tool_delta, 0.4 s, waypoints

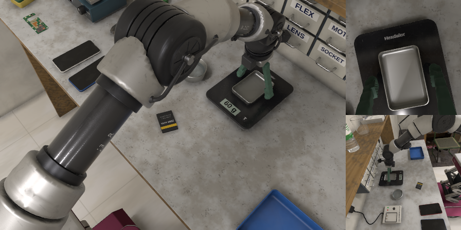R 236 761 603, 16 98 14, 65 0 -76, 91. Camera 808, 0 84 54, 100 0 0

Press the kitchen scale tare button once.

R499500472500500500500
